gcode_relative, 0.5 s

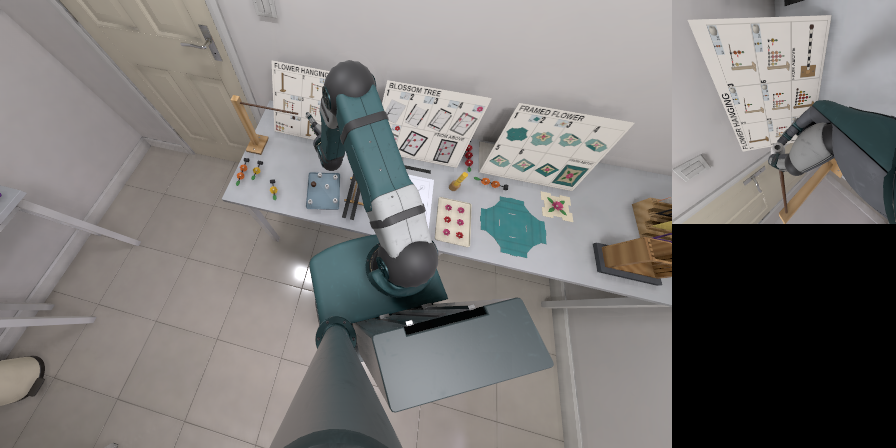R 710 102 247, 86 37 34, 45 -24 -86, 7, tips 15 31 124, 16 63 125, 6 44 67. Base. Camera -5 161 915, 35 -8 -93, -22 -97 0

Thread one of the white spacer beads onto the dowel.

G91 G1 X6.3 Y11.2 Z-0.3 A-1.1 B-2.0 C1.3 S0.0
